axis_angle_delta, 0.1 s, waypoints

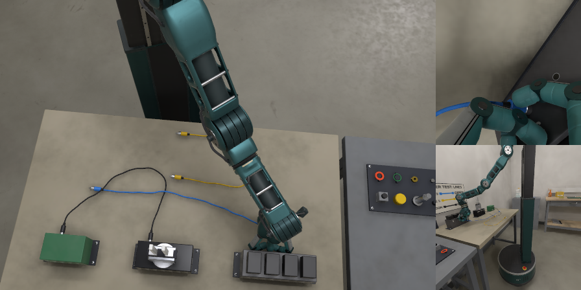R 536 133 847, 34 -13 -93, 87 -33 37, 20, tips 0 29 104, 12 7 131, -11 6 131. Base. Camera 616 -91 2020, -33 14 -93, 29 96 4

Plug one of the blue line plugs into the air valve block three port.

position: 0.4 -0.1 0.0; rotation: 0.13 0.30 -0.95 0.1; gripper: 0.5; thumb: 0.0 0.0 0.0; index: -1.1 -0.6 -0.6; middle: 1.1 -0.7 -0.8
base: 0.0 0.0 0.0
